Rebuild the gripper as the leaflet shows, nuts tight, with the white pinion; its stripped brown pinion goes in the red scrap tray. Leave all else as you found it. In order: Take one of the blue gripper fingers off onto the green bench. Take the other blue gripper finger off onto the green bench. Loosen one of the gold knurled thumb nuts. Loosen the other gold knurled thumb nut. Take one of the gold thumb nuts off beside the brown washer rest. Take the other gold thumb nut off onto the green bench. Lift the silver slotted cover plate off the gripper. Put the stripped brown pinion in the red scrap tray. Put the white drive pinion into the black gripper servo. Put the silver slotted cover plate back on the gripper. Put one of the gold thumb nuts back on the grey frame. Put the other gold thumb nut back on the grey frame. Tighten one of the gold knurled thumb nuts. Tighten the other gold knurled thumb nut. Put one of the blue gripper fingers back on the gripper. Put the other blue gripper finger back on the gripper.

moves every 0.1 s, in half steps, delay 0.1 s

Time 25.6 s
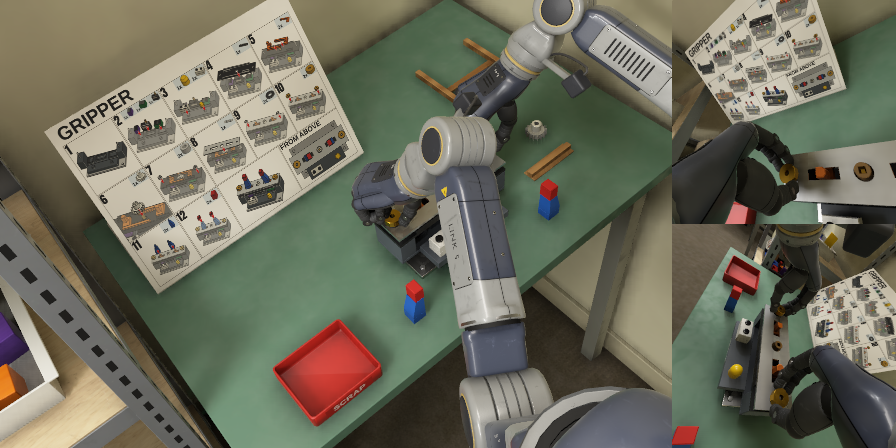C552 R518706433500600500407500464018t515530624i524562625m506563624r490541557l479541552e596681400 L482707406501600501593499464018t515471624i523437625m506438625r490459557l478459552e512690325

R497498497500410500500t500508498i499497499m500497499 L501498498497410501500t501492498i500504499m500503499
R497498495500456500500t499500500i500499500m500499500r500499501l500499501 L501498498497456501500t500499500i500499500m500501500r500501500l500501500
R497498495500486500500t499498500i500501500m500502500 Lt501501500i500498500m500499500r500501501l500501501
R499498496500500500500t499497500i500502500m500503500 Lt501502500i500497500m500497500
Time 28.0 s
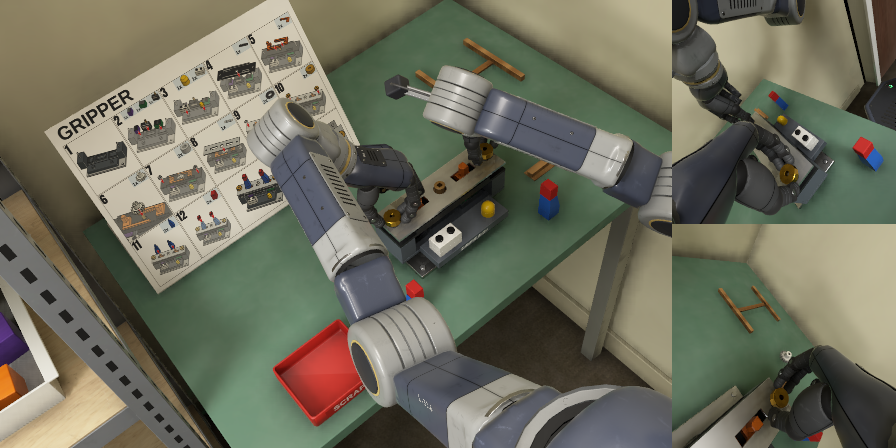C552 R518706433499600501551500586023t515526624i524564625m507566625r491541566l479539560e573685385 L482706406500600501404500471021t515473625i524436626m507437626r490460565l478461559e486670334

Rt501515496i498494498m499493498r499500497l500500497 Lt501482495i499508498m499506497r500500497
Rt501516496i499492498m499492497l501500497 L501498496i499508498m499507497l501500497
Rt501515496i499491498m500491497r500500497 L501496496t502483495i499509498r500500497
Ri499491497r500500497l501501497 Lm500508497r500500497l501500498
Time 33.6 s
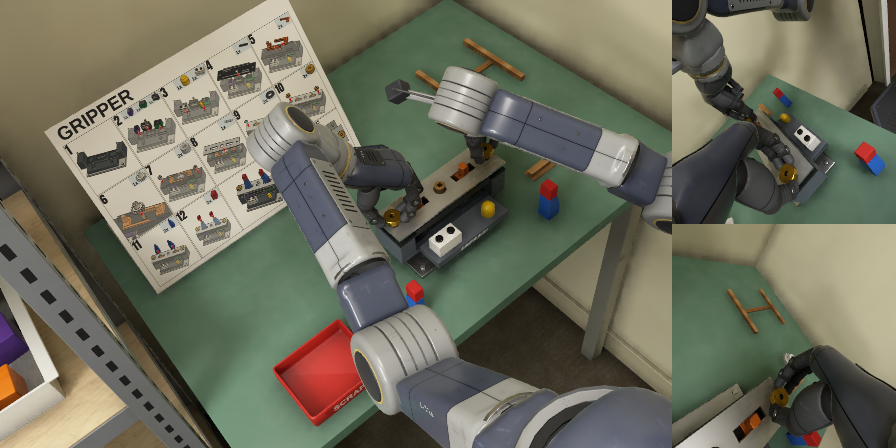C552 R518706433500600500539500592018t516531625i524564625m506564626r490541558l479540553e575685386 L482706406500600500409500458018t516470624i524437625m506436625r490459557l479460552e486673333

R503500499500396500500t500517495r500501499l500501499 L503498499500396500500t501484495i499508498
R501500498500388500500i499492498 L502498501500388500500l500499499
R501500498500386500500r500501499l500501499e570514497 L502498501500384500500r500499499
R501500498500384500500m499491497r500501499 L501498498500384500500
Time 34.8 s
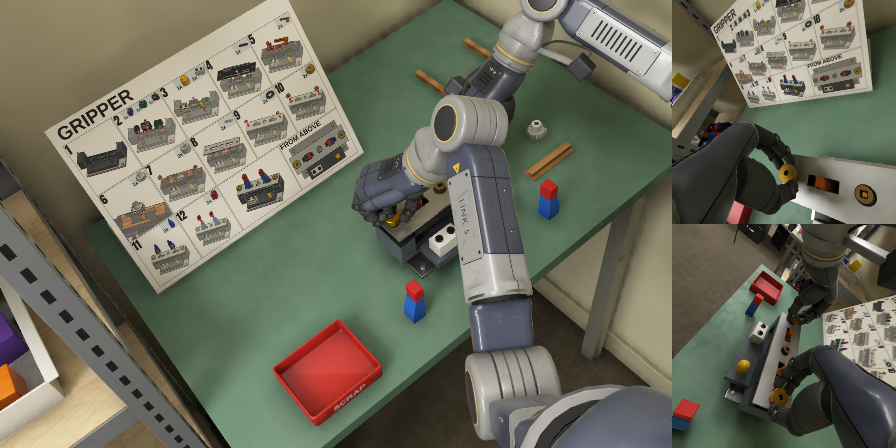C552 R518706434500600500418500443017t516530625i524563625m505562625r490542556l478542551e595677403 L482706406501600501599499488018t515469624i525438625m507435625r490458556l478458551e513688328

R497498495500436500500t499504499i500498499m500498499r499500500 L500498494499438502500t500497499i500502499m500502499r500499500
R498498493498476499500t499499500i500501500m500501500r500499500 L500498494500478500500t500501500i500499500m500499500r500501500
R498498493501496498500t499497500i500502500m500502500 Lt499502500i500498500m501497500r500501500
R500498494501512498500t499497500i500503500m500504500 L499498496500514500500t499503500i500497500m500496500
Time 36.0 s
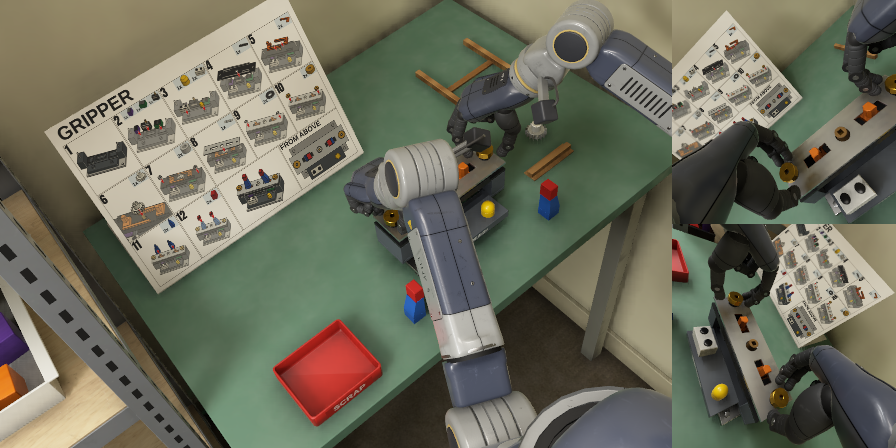C552 R518706433500600499408501538032t515523624i524570625m506570625r490541562l479539558e601689391 L482706406500600499543499410032t515477624i524430625m507430625r490460562l479461558e507694317

R499500497501614498500r500500502 L500498500502616501500r500500502
R501502498501616498500r500500502e447496496 L500498500503616499500r500500502
R499500497503616499500 L500498500501616498500r500500502
R499498497501614496500t500504500i499496500m500496500r500500502 L501496498501614498500t500496500i500505500m500504500
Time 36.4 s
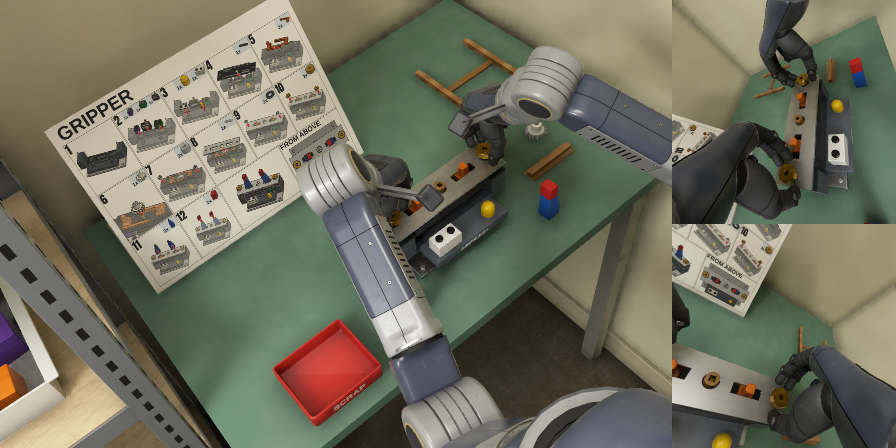C552 R518706433499600499471500596032t515523624i524570625m506570625r490541565l478539559e594692385 L482706406499600500457499410032t515477624i524430625m507430625r490460565l478461559e497690319

R501498496499608496500 L501496498501608498500
R501498496501600498500t500504500i500496500m500496500 L501496498501600498500t500496500m500504500
R501498496501568498500t500503500i500496500m500496500 L501496496501566498500t500497500i500505500m500504500
Rt500503500i500496500m500496500 L501496496t500497500i500505500m500504500
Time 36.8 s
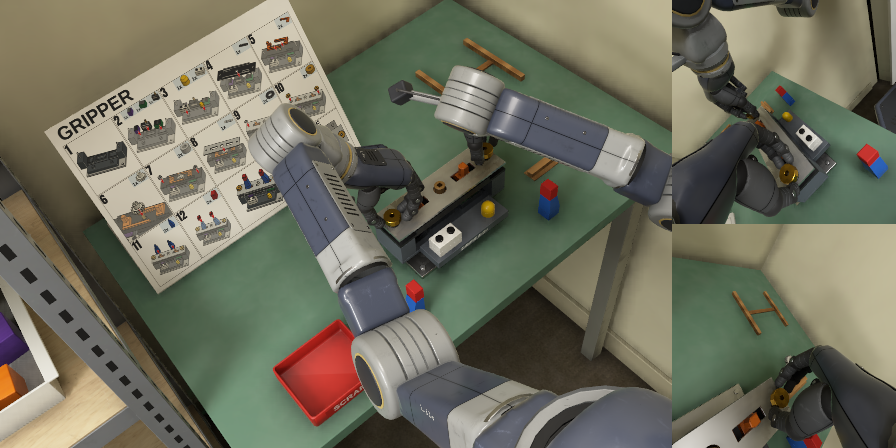C552 R518706433499600500546500589024t515527624i524566625m506566625r490541566l478539559e576686387 L482706406500600500406500466023t515473624i524434625m507434625r490460566l478461559e486673332

Rt500503500i500496500m500501500 L503498497500504500500t500497500i500505500m500504500
Rt500499500i500496500m500501500 Lt500496499i499502499m499501499
Rt500504499i500498499m500497499r500500499 L501498496t501489497i499504498m499503498r500500498l501500498
R501498496500498500500t500509498i499496499m500494499r500500497l501501498 L501498496500496500500t501483495i499506497m499506497r500500497
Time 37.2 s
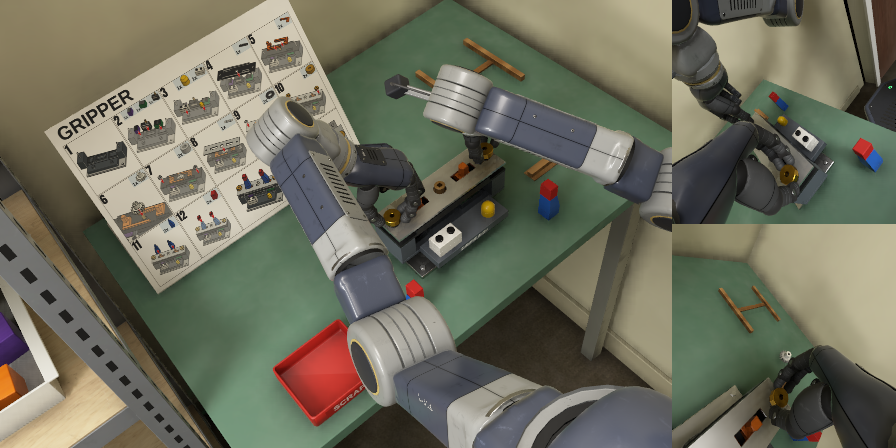C552 R518706433500600500551500586021t515528624i524563626m506566625r490541566l478539559e573684387 L482706406500600500404500471020t515472624i524437625m506436625r490460566l478461559e485670334

R501498496500466500500t500507499i499497499m500495499e529510507 L501498498500466500500l501500497
R501498498500424500500t501507498i499495498r500500497l501501497 L503498499500426500500i499508498m500508498r500500497
R501498498500400500500t501508498i499494498m500495498r500500497 L503498499502400501500r500500497l500500498
R501500498500390500500t501510497m500494498l500500498 L503498499500390500500r500500497l500500498
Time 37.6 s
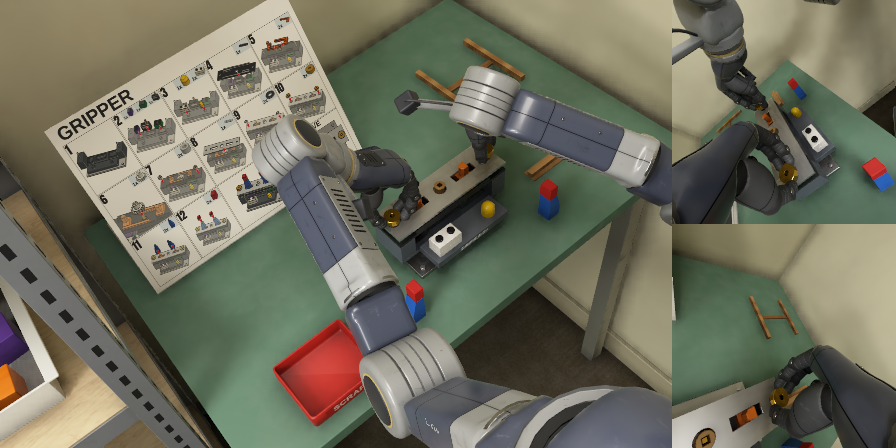C552 R518706433500600500515500599019t515530624i524563625m506564625r490541563l479540557e580687387 L482706406500600500422500437018t514470624i524437625m506436625r490460562l479461556e488678329

R501500498500386500500t501512496i499493498m499493497r499500497l500500498e575522494 L501498498500386500500t503485496m500507497r500500497l500500498
R501500496500386500500t501514496l500500498 L501498498500384500500
R501500496500386500500t501515496i499493498m500493497r500500497l500501498 L501498498500384500500r500499497l500499498
R501498498499386502500t501514496r500501497l500501498 L501498498500386500500
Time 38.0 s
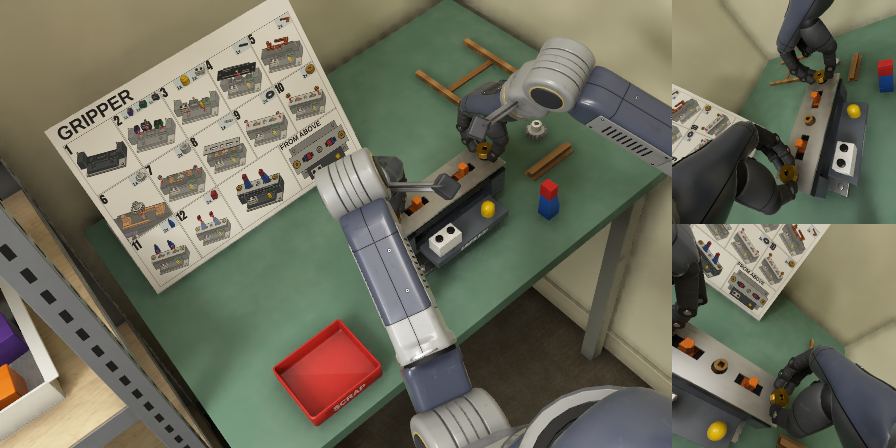C552 R518706433501600500434501575018t515530624i524563625m506564625r490541560l479540554e596692386 L482706406500600500499500400018t514470624i524437625m506436625r491460559l479460554e499692317

R501498498499384502500l500501498 L501498498500386500500
R499498497500384500500 L501498498498384499500r499499499l500499498
R499498497500384500500 L501500498497384501500
R499500497499384502500r500501499l500501499 L501500498497384501500
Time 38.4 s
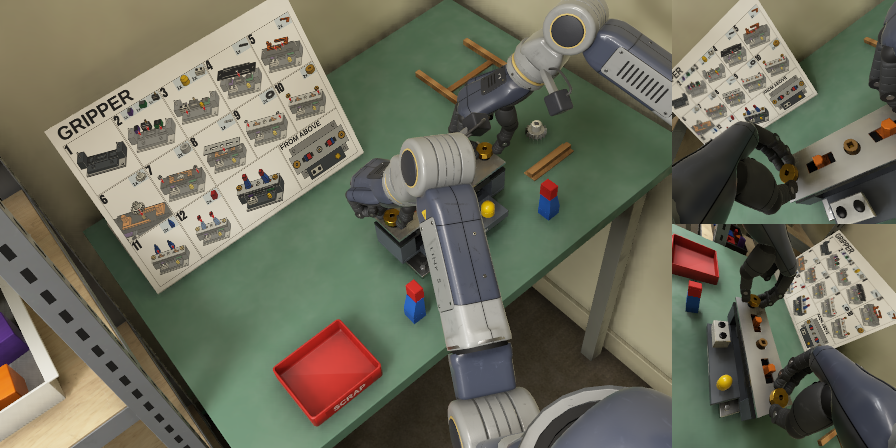C552 R518706433501600500400501496018t516530624i524563625m506563625r490541557l478541552e601686394 L482706406501600501577500436017t515469624i524437625m506436625r490459557l478459552e508694319

R499500497497384501500 L501498498498384499500t503486495r500499499
R499498496498384499500 L499498497498384499500
R497498495500410500500t500508498i499496499m500497499 L501498496497410501500t502493498i499504499m500504499
R497498495500454500500t499500500i500499500m500499500r500499500l500499501 L501498496499456502500t500499500i500499500m500499500r500501501
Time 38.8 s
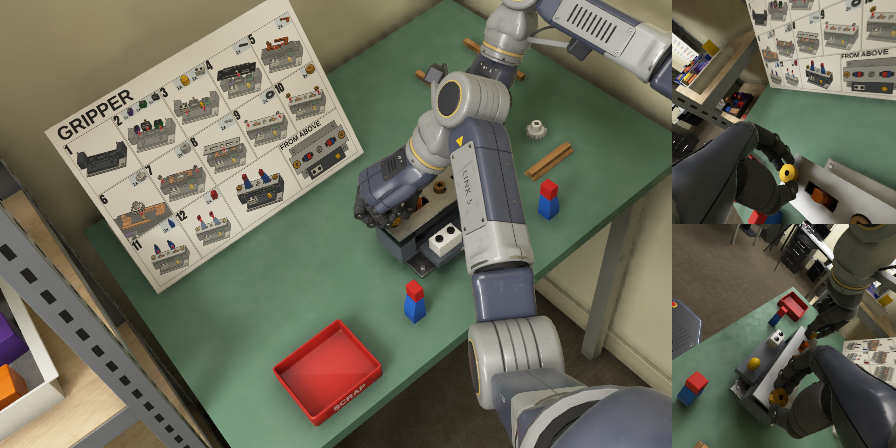C552 R518706434500600500437500422018t517530624i524563625m506563625r490542556l478542551e590670407 L482706406500600501599500516018t515470624i524437625m506437625r490458556l478459551e514682334

Rt499498500i500501500m500502500 Lt500501500i500498500m500498500
R500498494501500498500t499497500i500502500m500503500 L499498496501502498500t500502500i500497500m500497500
R500500494501528498500t499497500i500504500m500504500e524518497 L499498497501530498500t500503500i500497500m500496500
R501500496501574498500t499497500i500504500m500504500 L499500497500574500500t500505500i500495500m500496500r500500502l500501501
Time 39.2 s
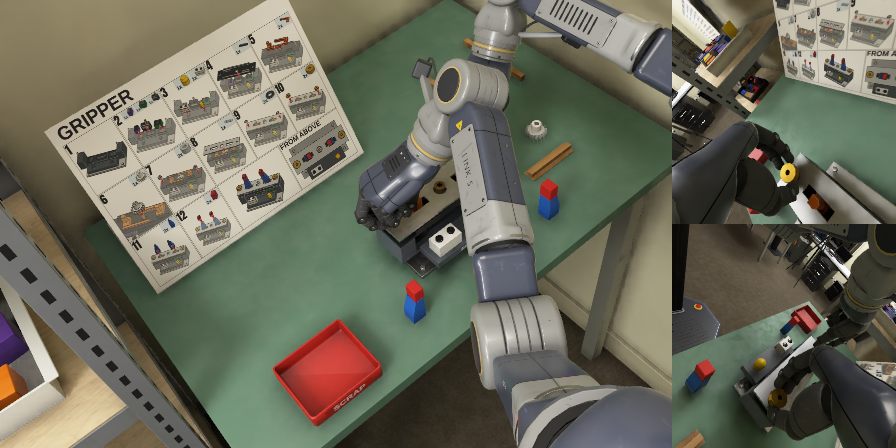C552 R518706434500600500444500417023t517527624i524565625m507565625r490541557l478541552e585665408 L482706406500600501597499524023t515472624i525434625m506434625r490459557l478459551e515678338

R503500497501606498500 L501500496500606500500m500497500l500501503
R502498494500614500500i500502500m500502500r500499502l501499502 L501498496500614500500i499497500r500500505l501503504
R500496494499616502500t499499500i500502500m500502500r500499506l501499504 L499498496502616501500r500501504l501501506
R499498497500616500500t499499500 L499498497502616501500m500499500l500500504
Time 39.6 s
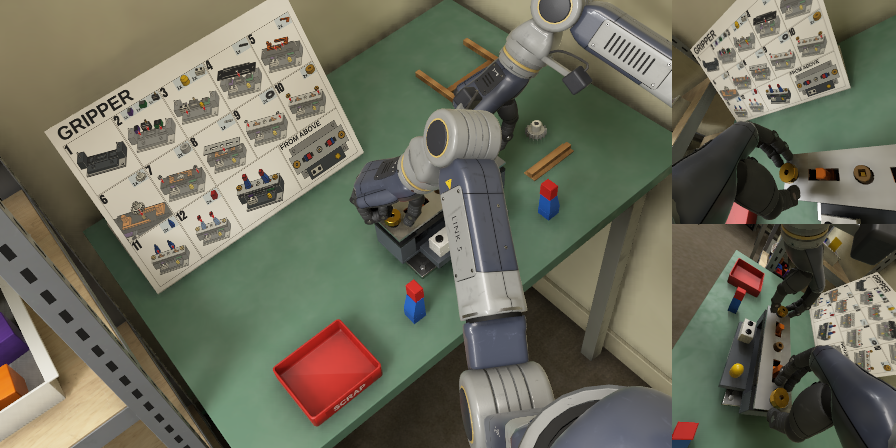C552 R518706433501600500402501481029t516524624i524569625m507569625r490541558l478541553e599680400 L483706406501600499585499448031t515476624i524430625m506430625r490459561l479461554e511690325

R497498497500614500500l500500503 L499498497502614501500r500500502l500500502
R497498497500614500500r500500502 L498500499503614499500r500500502l500500502
R499500497501614498500r500500502l500500502 L498498499503616499500r500500502
R499500497501616498500r500500502 L498498499503616499500r500500502
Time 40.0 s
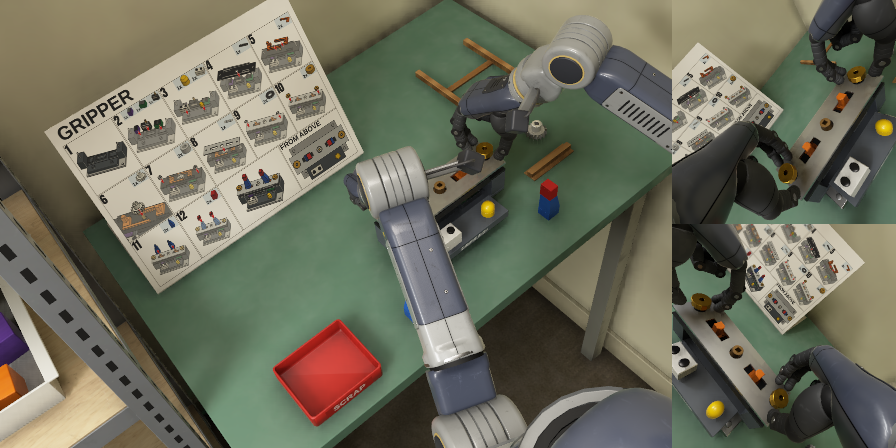C552 R518706433500600499423500564031t516524624i524570625m507570625r490540563l478540557e601691388 L483706406500600499513499401032t515477624i524430625m506430625r490460564l478461558e504694316

R499500497501616498500r500500502e441490502 L499498497501616498500r500500502l500500501
R501500498501616498500r500500502l500500501 L499498497501616498500
R501498498501612496500t499505500i500495500m500496500l501499502 L500496500501612498500t500496500i500505500m500504500
R501498498501606496500 L500496500500606500500
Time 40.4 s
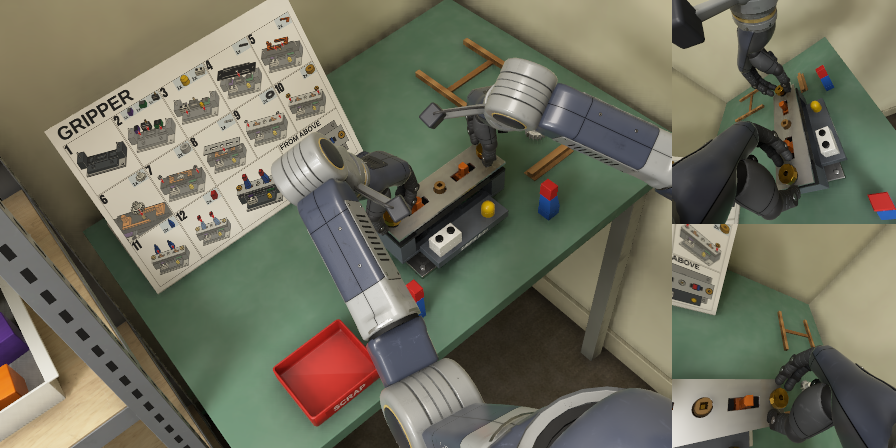C552 R518706433499600500501501600031t515524624i524570625m507570625r490540565l478540559e589690387 L482706406499600500432500427032t515476624i524430625m506430625r490460566l478461559e492686323

R501498496501590498500i500495500m500496501 L501496498501588498500i500505500m500504500
R502498494501550498500t500501500i500495500m500496500 L501496496501548498500t500497500i500505500m500504500
Rt501499500i500495500m500496500 Lt500497500i500505500m500504500
Ri499497500m500499500 Li500503500m500504500
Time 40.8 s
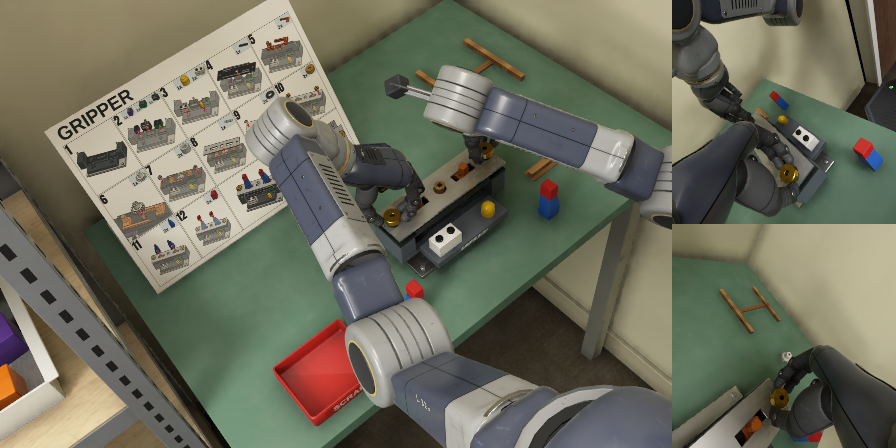C552 R518706433499600501551500586022t515528624i524564626m507565625r490540566l479539560e574684387 L482706406500600500404500471022t515472624i524436626m506435625r490460566l478461559e485670334

Rt501506499i499498499m500498499l500500499 Lt500501500m501500500
R499498496t501513497i498495498m499495498r500500497l500500497 Lt501493499i499504499m500502499r500500499l501500499
Rt501518495i498492497m499492497 Lt501487497i499507498m500505498r500500497l501500497
Rt501515495i498491497r500500497 Lt501486496i499508497m499506497
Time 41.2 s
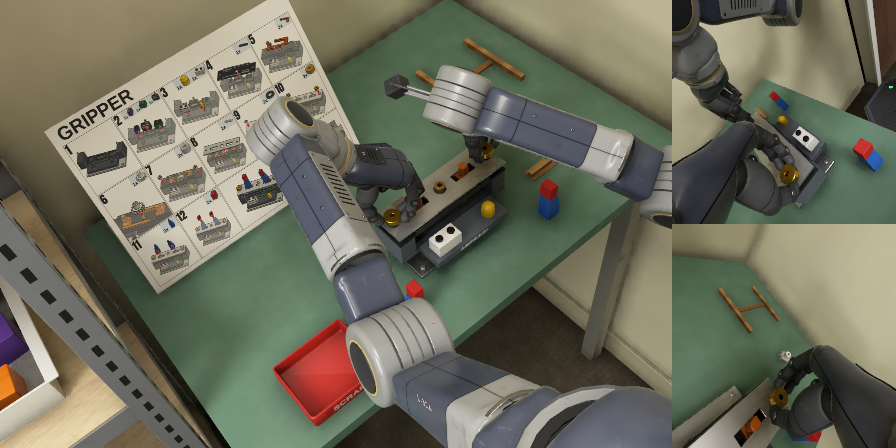C552 R518706433500600501551500586019t515530624i524564626m506564625r490540564l479539558e574684387 L482706406500600500405500470020t515471624i524437626m507436625r490460565l479461559e485670334

Rt501515496i499490497m500491497r500500497l501501497 Lt501485496i499510497m499508497r500500497
Rt501511497i499491497m500493497r500500497 Lr500500497l501499498
Rt500509498i499492498m500494498r500500497 L501498496l501499498
Rt500510497r500500497l500500498 Lt502485496m500507498r500500497l500499498
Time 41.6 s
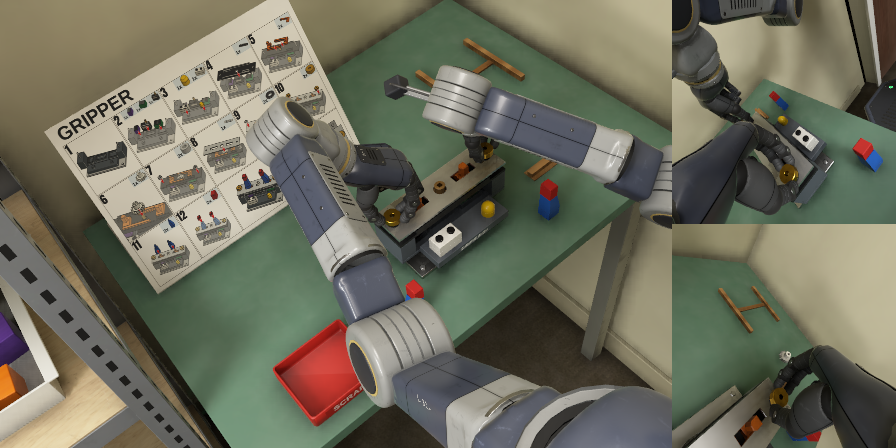C552 R518706433500600500551500586018t515530624i524563625m506564625r490540561l479540555e573684387 L482706406500600500405500470017t515470624i524438626m506437625r490460561l479460556e485670334

Rt500513496i498491497m500493497l500500498 Lt502484495r500500497l500500498
R501498498500470500500t501515495i498490497m500492497r500501497l500500498e525506508 L501500496500472500500l500500498
R501498498500430500500l500501498 L501500496500432500500i498510497r500499498l500500498
R501498496500406500500t501511497i499493498m500494498 L501500496500406500500t502484495m500508497l500499498
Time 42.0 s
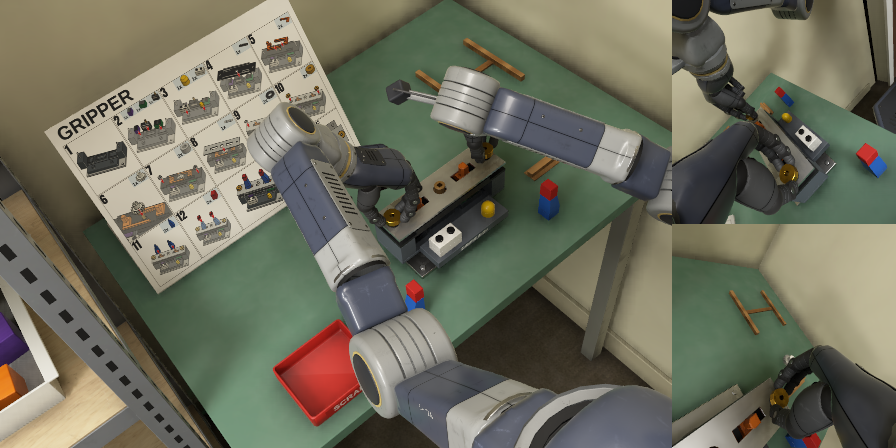C552 R518706433500600500536500593018t515530624i523563625m506564625r491540558l479540553e576685388 L482706406500600500411500455017t515470624i524438626m506437625r490460559l479460553e486673332

R501498496500394500500r499501499 L501500498500392500500
R501498498500388500500t501513497i499492498l500501499e577524495 L501500498500386500500t503484495r499499499e557566451
R501500498500386500500t501515496i499491497m500493497r499501499 L501500498500384500500
R501500498500386500500t501516495m500492497r500502499 L501500498500386500500
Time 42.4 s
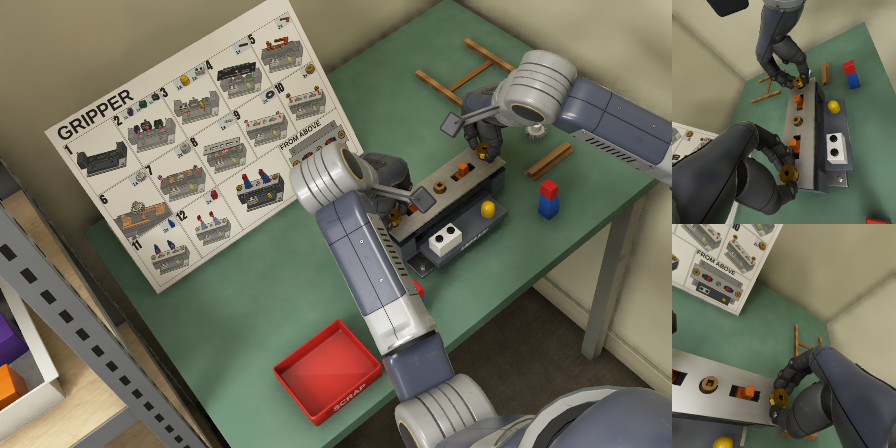C552 R518706433501600500456500590018t515530624i524563625m506564625r490541556l478542551e593691387 L482706406500600500472500404017t514470624i524438626m506437625r490459557l479459552e495689320

R501500498497384501500 L499500497500386500500t504484495r500499499l500499499
R501500498497384501500 L499500496500384500500
R501498498499386502500 L501502496499384502500
R501498498500386500500 L501502498497384501500
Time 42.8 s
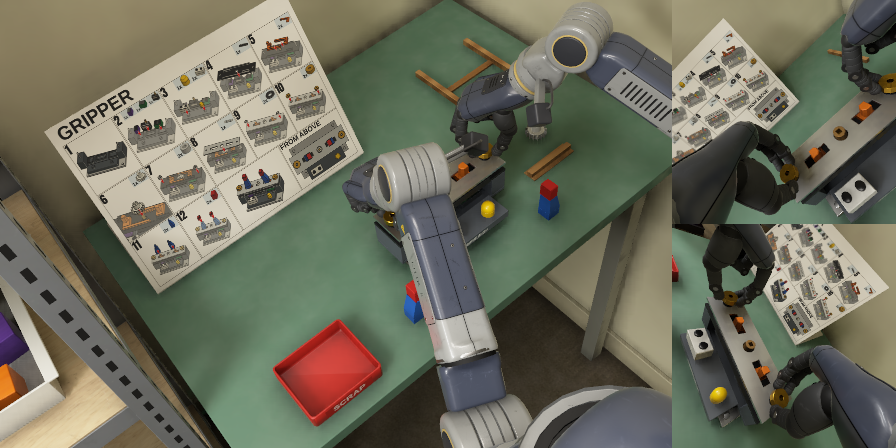C552 R518706433501600500403501523018t515530624i524562625m506563625r490543556l478542551e602689391 L482706406501600501557500418017t515470624i524438626m506437625r490458556l478458551e506695316

R501500498500384500500 L501500498498384499500
R499500497497384501500 L499500497498384499500
R499500497497384501500 L499500497498384499500
R499498497500402500500t501510498i499495499m500496499 L501500496500402500500t501490497i499506498m500504498r500499500
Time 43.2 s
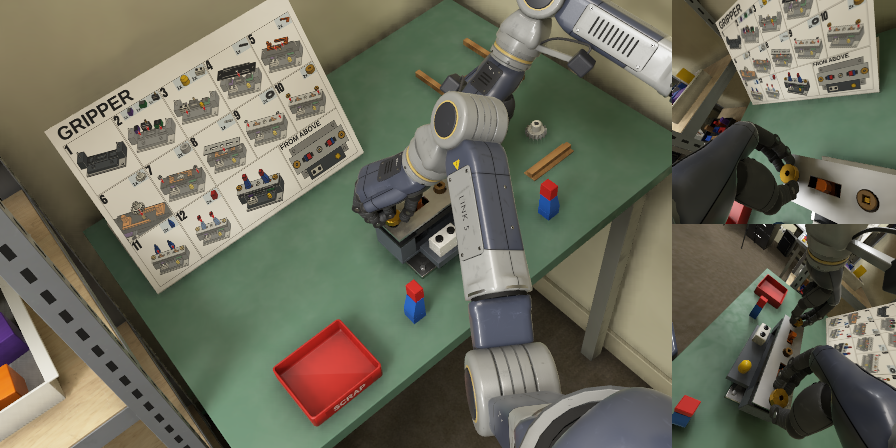C552 R518706433500600500421500439018t515530624i524562625m506563625r490543556l478542551e595675404 L482706406501600501600499493017t516470624i524438626m506438625r490458556l478458551e513687329

R497498497502446501500t500502500i500499500m500499500 L501500496499448502500t500498500i500501500m500501500r500499500
R499498496t499499500i500501500m500501500 Lt500501500i500498500m500498500r500501500
Rt498498500i500502500m500503500 Lt500502500i500497500m500497500r500501500
R499500496501520498500t499497500i500503500m500504500e515510498 L501500498501520498500t500503500i500496500m500496500
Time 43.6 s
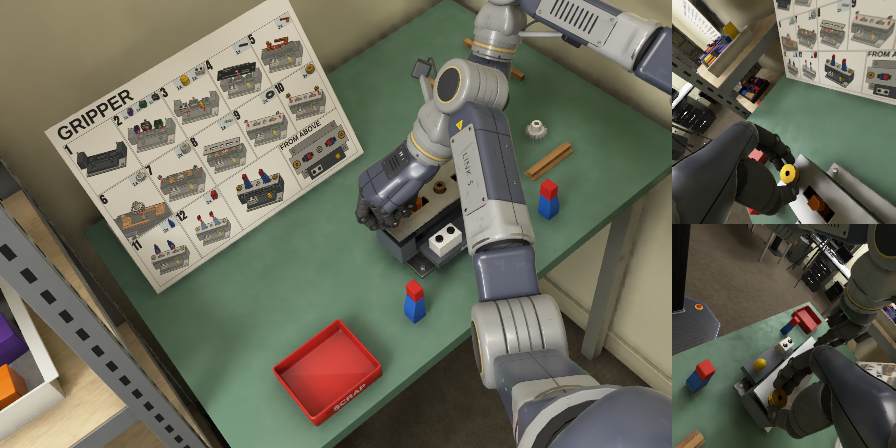C552 R518706434499600500447500415021t516528625i525563625m506564625r490543556l478542551e585665408 L482706406500600500596500527020t515472624i525436626m506436625r490458556l478458551e516678338

R499502497501566498500t499496500i500506500m500506500r500499501l500499501 L499500497501566498500t500505500i500492500m500494500r500500501l500501501
R501500498500602500500t499496500r500499502 L499498497500602500500t500504500i499494500r500502503l501503503
R501496496500614500500t500498500i499504500r500498506l501498505 L501498496502614501500r500501506l500501504
R502496494500616500500r500499504l500499504 L501498496502616501500i499500499l500501503
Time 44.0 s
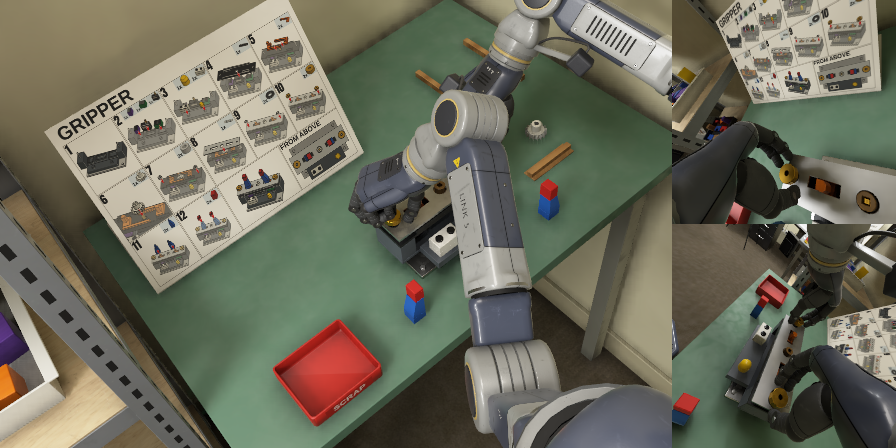C552 R518706434501600500410501456031t515523625i525569625m506570625r490542557l478541552e595675404 L482706406501600500596499472031t515476624i524429626m506430625r490459558l478460553e513687329

R499500496500616500500l501499506 L499498497502616501500r500500503l500501505
R499500497502614501500r500498503e514546450 L498498499502614501500r500500502l501501504
R499500497502614501500r500498503l501499503 L498498499502614501500r500500502l501500504
R499500497500616500500r500499503l500500502 L499498497501616498500r500500502
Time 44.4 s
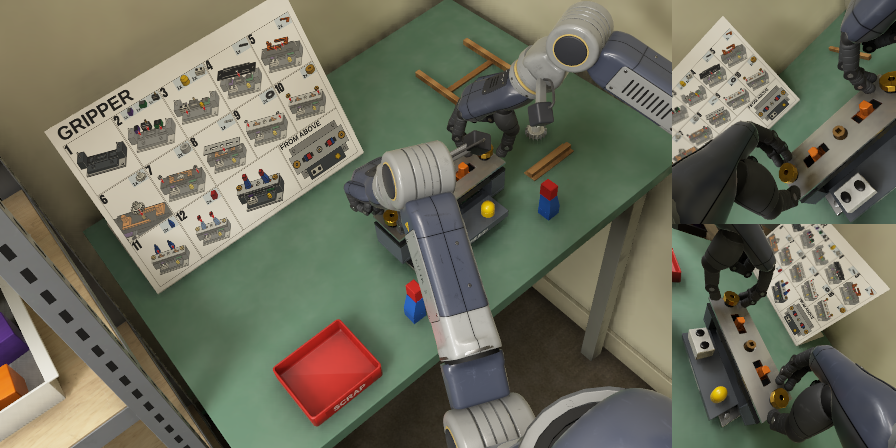C552 R518706433500600500409500542032t515523625i524570625m506570625r490540562l479539558e603688392 L482706406500600499539500408032t515477624i523430625m506430625r490460563l479461558e507695317

R499500497500616500500r500500502l500500501 L499498497501616498500r500500502
R499500497501614498500 L498498499503614499500r500500502l500500501
R501500498501614498500r500501501e426478510 L498498499501614498500
R501498498501614498500t500506500i500495500m500495500r500501501 L498496499501614498500t500496500i500503500m500505500
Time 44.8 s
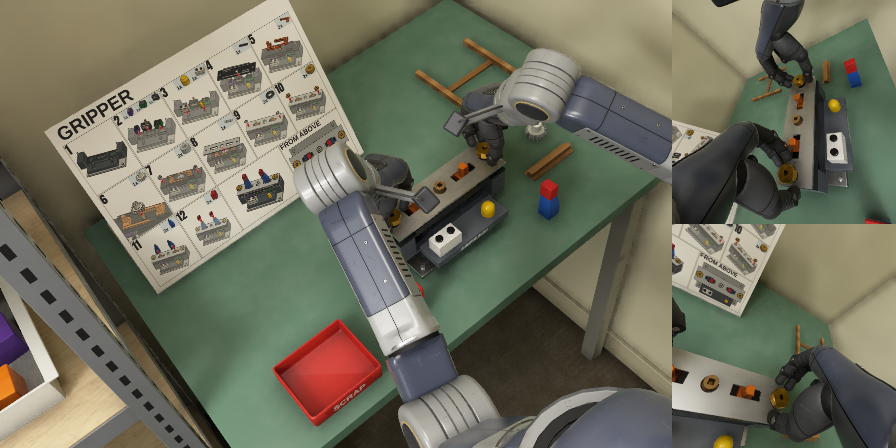C552 R518706433499600499475500597032t515523625i524570625m506570625r490539565l479539559e594692387 L482706406499600500453499412032t515477624i523430625m506430625r490460565l479461560e496690320

R501498498501608498500 L501496498501608498500
R501498496499596496500i500494500m500495500 L501496496501594498500t500496500i500503500m500505500
R501498496499558496500t500505500i500494500m500495500 L501496496501556498500t500496500i500503500m500505500
R501498496501520498500t501500500i500494500m500495500 L501496496500520500500i500503500m500505500
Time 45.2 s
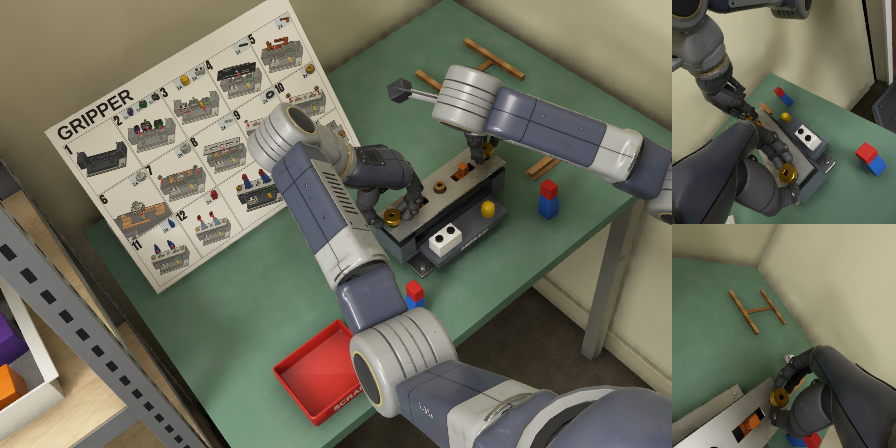C552 R518706433499600500548500588022t515528625i524565626m506566625r490540566l479539559e576685388 L482706406500600500406500467024t515473624i523433625m506435625r490460566l479461560e486673332

Rt500502500i500499500m500499500 Lt500497500i500504500m501500500
Rt501508497i499497498m500497498r500500499l500500499 Lt500501500i500504500m500499499
R499498496498492499500t501516495i499494497m500495497r500500497l500500497 L501498498500492500500i500504500
R501498496498456499500t501518494i498491497m500492496l501500497e536514507 L501498498500456500500t500497499i500499500m500503499
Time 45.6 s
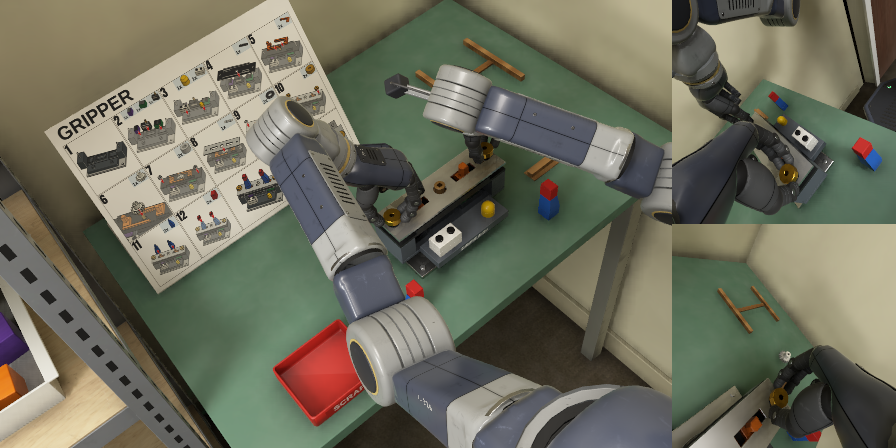C552 R518706433500600500551500586020t515529624i524564626m506565625r490540565l479539559e574683388 L482706406500600500405500470021t515472624i524436625m506435625r490460566l479461560e485670334

R503498499500418500500t501516495r500500497 L501498496500418500500t501490498i499503499m500506499r500500498l500500498
R503498499500398500500r500500497l501501498 L501498496500398500500t501486496i499505498m500508498r500500497
R503498499500390500500l500500498e583528495 L501500498500390500500t502485496i499507498m499509497l501500497
R501498498500386500500t500516495r500500497l500500498 L503500499500386500500t502485495i499508497m499510496r500500497
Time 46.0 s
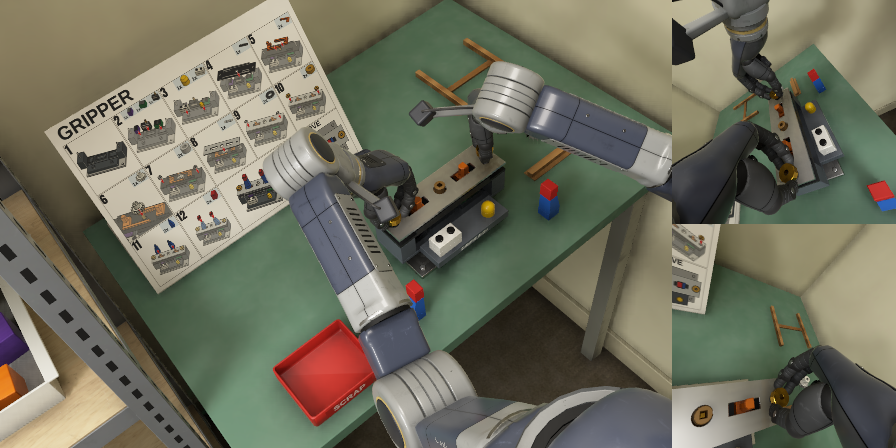C552 R518706433500600499490501599018t516530624i524563625m506564625r491540561l479540555e586689388 L482706406500600500441500419018t515469624i524436625m507436625r490460564l479461558e490684324

R501498498499384502500r500500497l500500498 L501500498500384500500t502485496r500500497l501499497
R501498498499384502500 L501500498500384500500
R501498498501384503500r499501498l500501498e538478531 L501498498500386500500r500500497l500500498
R500498500499384502500 L501500498500386500500l500500498
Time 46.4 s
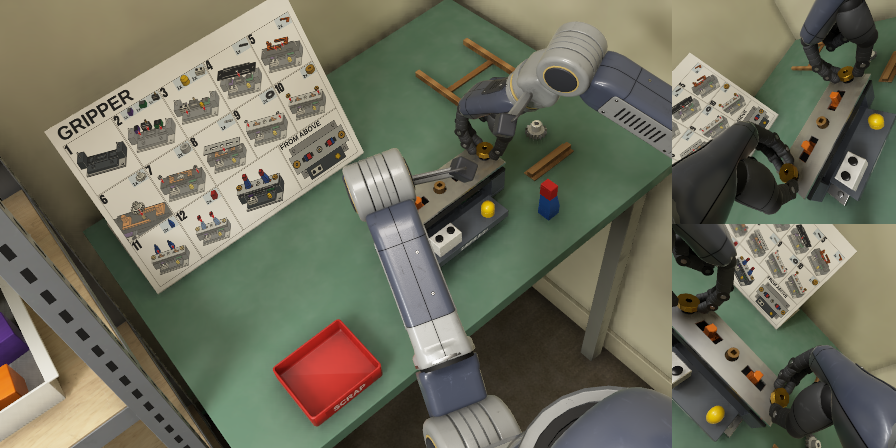C552 R518706433501600500417501555018t516530624i524563625m506564625r491540558l479540553e600691388 L482706406500600500525500403018t515469624i524436625m506436625r490460561l479460555e502694316

R500498500499384502500 L501500498500384500500r500499497l500500498
R500498500499384502500t500516495r500501499l500501499 L499500497498384499500
R498498499500384500500 L499500497498384499500t500485495l500499498
R498498499498384499500 L499498497498384499500r499499498
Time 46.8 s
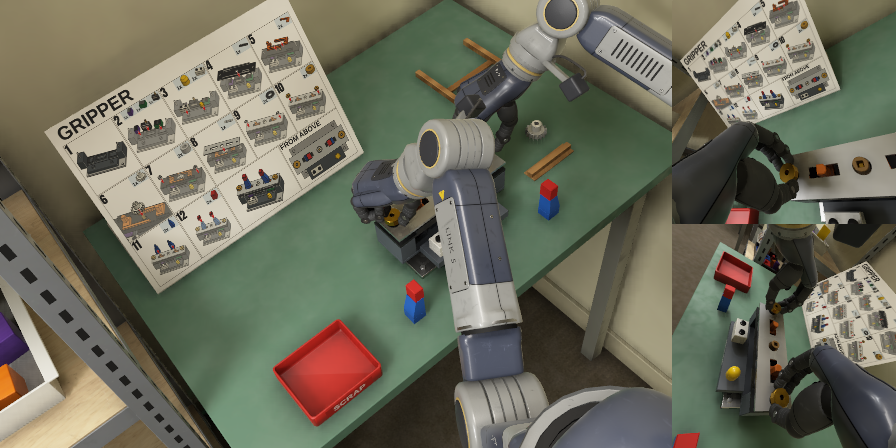C552 R518706433501600501405501470018t516530624i524563625m506564625r490541557l478541552e601681400 L482706406501600501591499458017t516469624i524436625m506437625r491459558l479460553e510692322

R499498497497386501500t499514496i499493498m500494498r500501499 L499498497500386500500t500487496i499507498m500508497r499499499
R497496497497420501500t500507498i500497499m500497499 L499498496499418502500t500494499i499503500m500503499
R497496497500464500500t500499500i500501500m500501500r500499500 L499498496499464502500t501500500i500499500m500499500r501501501l500501501
Rt500498500i500501500m500502500r500499501 Lt501501500i500498500m500498500
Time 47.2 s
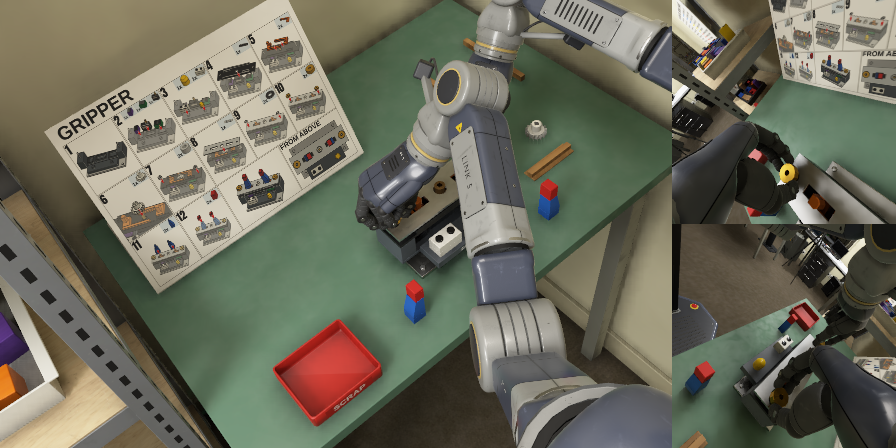C552 R518706434500600500445500416019t517530624i524563625m506564625r490542556l478542551e587665409 L482706406500600501596500526019t515471624i524437625m506437625r490458557l478459552e515679337

R499498496500502500500t499497500i499502500m500503500 L499500496500504500500t501502500i500496500m500497500
R499498496500538500500t499497500i499504500m500504500 L499500497500540500500t500503500i500496500m500496500
R499500496500584500500t499496500i500506500r500500502l500499501 L499500497501584498500t500503500m500496500
R501500496500608500500m500503500r500499506l500499503e577576461 L501498496500608500500i500499500
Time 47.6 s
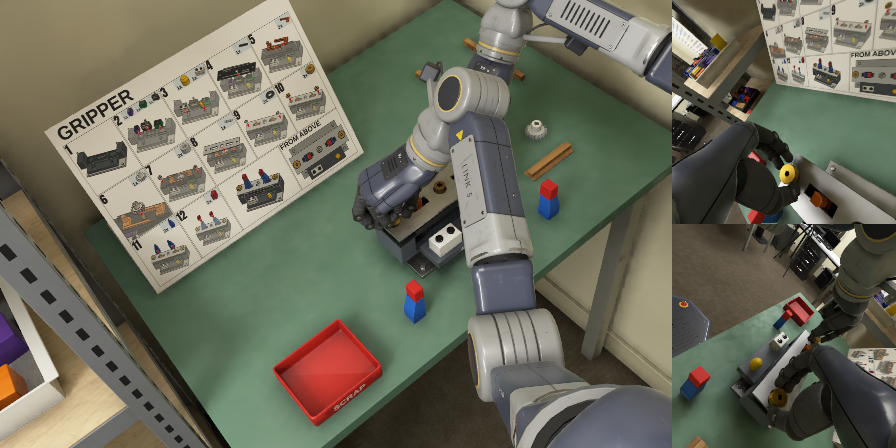C552 R518706434500600501430501428026t516526624i523567625m506568625r490541557l478542551e589667408 L482706406500600500600500506026t516474624i524432625m506433625r491459557l478460553e515681336

R501496496500614500500t499498500l500499503 L501496496502614501500t500502500m500498500r500500502l501500502
R499496496500616500500m500501501r500500503l501498504 L501498496502616501500t499502500i500499500r499501504l501502503
R497498495500616500500r500500502l501498503 L499500497500616500500l500501505
R497498497500614500500r500500502l501499503 L498500499500616500500i500498500m500499500r499500505
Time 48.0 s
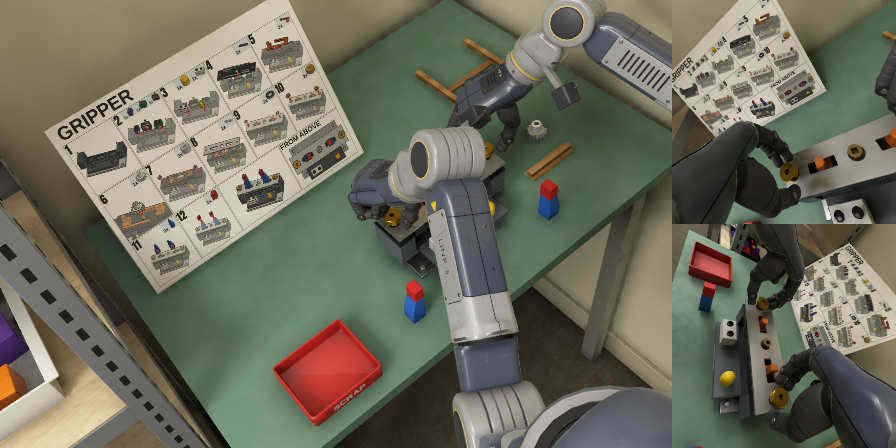C552 R518706433501600500400501508031t515524624i524570625m506570625r490540562l478539555e603683398 L483706406500600500568500427030t516476624i524431625m506430625r491460560l479461555e509693320

R499498497500614500500 L498500499503616499500l500500503
R499500497500616500500r500500502l500500502 L499498497503614499500r500499503
R499500497501616498500r500500502 L499496497503614499500r500500502l501500502
R499500497501616498500l500500502e434488504 L498498499501616498500r500500502
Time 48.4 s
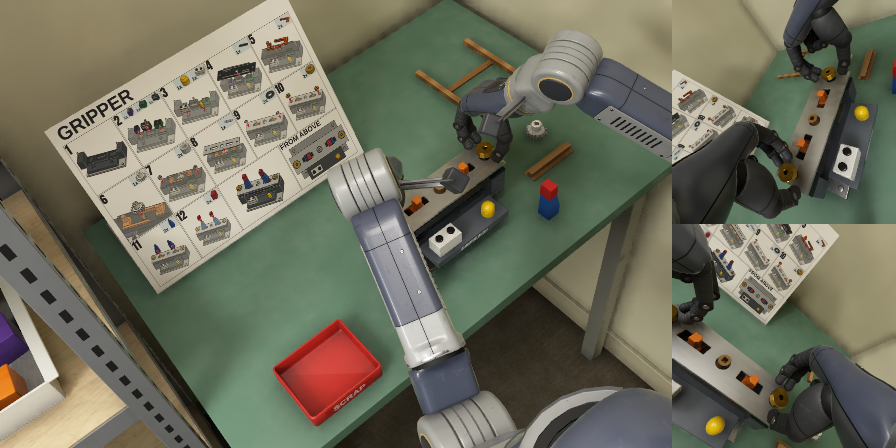C552 R518706433499600499443500582032t515523624i524570625m506570626r490540565l479539558e600691388 L482706406499600500487500401032t515477624i524430625m506430625r490460564l479461559e501693317

R501500498501616498500t500501500i500498500m500498500 L498498499501616498500t500498500m500501500
R501498498501610498500t500505500i500495500m500494500 L500498500501610498500t500495500i500503500m500504500
R501498496501604498500i500495500 L501496498501604498500t500495500
R502498494499582496500t500504500i500495500m500494500 L501494496501582498500t500495500i500503500m500504500
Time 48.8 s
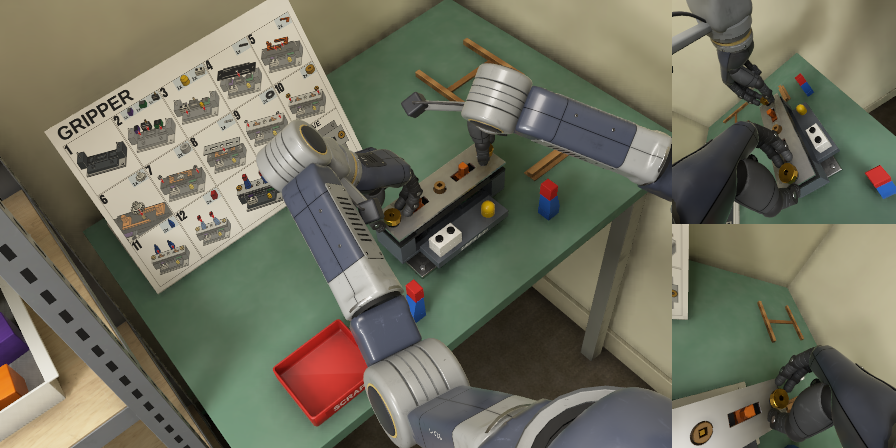C552 R518706434498600500525500597026t515526624i524567625m506566626r490540566l479539560e584687389 L482706406500600500416500445027t515474624i524431625m506432625r490460566l479461560e488680327

R500496494499542496500t500504500i500495500m500494500 L503496497500540500500t500496500i500503500m500504500
Rt500504500i500495500m500499499 L503498497500510500500t500496500i500503500m500504500
R501498496500500500500t500499500i500499500m500497499 Lt500501500i500503501m500505500
Rt500506498i499497498m500494497r500500499l500500499 Li500504501m500499500
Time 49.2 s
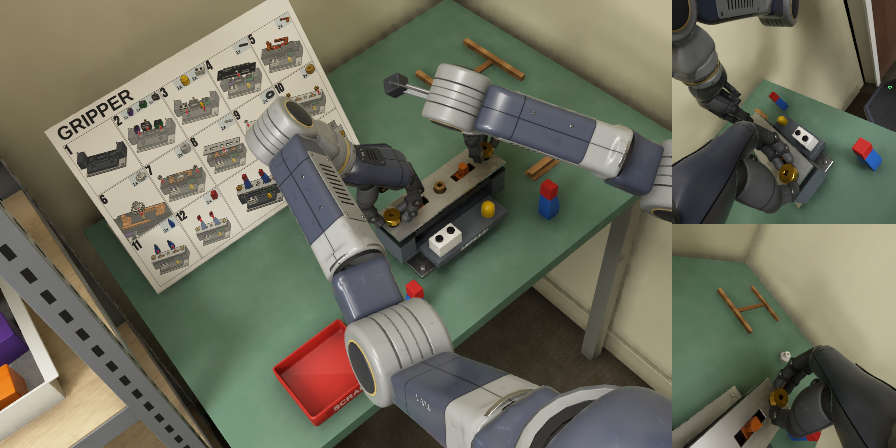C552 R518706433500600500551500586020t515529625i524563626m506565626r490540566l479539560e574683389 L482706406500600500404500471021t515471625i524435625m506436625r490460566l479461560e485670334

R501498496500480500500t501510497i499495498m500492497r500500497l501500497e517504507 L501498498500480500500i500504500
R501498496500440500500t501513497i499493498m499491497 L501500498500440500500i500507500
R501498498500408500500t501510497m499492497r500500497l501501497 L501498496500408500500t500495499i499503499m500503499
R501498496500394500500r500500497l501500497 L501498496500394500500t500490498i498505499m500505499r500500498l500499498
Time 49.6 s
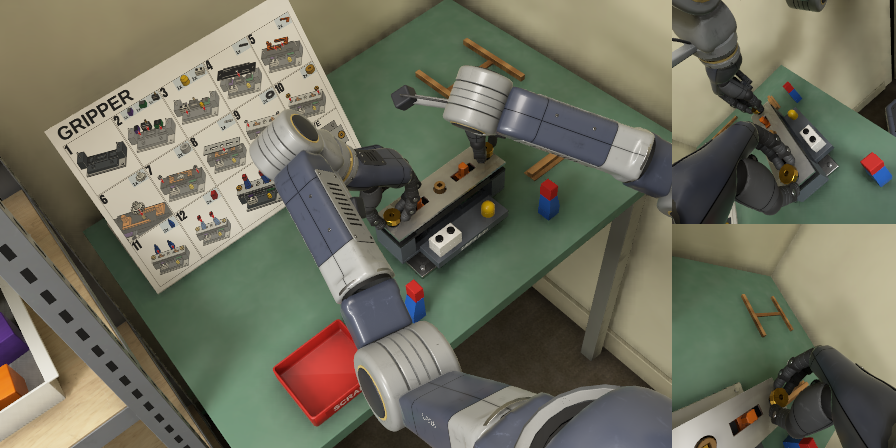C552 R518706433500600500523500597018t516530624i524563625m506563626r490540563l479539557e580685389 L482706406500600500418500443021t515473625i525438626m506435625r490460566l479461560e487676330

R501498496500388500500t500512496r500500497e583522497 L501500498500388500500t501486496i498506497m500508498r500500497l500500497
R499500497500386500500t499513496i498492498m500492497r500500497l500500498 L500500500500386500500t502484495i498509497m500509497l501500497
R499498497500384500500t499515495i498491497m500491496r500500497l500500498 L498498499500384500500t502483495r500500497l501500497
R499498497500384500500 L499498497500384500500r500500497
